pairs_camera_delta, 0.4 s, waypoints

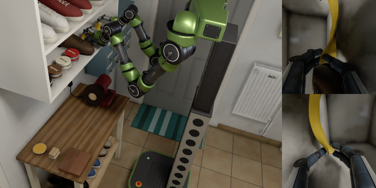R -266 -450 1647, -96 -7 28, -11 -80 -59, 13, tips 0 -15 145, 12 16 146, -12 16 146. L -319 -345 1524, -78 -27 56, 8 85 52, 0, tips 0 -7 141, 12 -24 146, -12 -22 146. Camera 1358, 11 -76 -65

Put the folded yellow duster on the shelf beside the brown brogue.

R: position x=+6 y=-8 z=+13 rotation rx=+0.3 ry=+1.1 rz=+1.9 grip=+11 thumb thumb_x=+0 thumb_y=-9 thumb_z=+1 index index_x=+0 index_y=+1 index_z=+0 middle middle_x=+0 middle_y=+2 middle_z=+0 | L: position x=+0 y=+0 z=+0 thumb thumb_x=+0 thumb_y=-4 thumb_z=-2 index index_x=+0 index_y=+7 index_z=-2 middle middle_x=+0 middle_y=+7 middle_z=-2
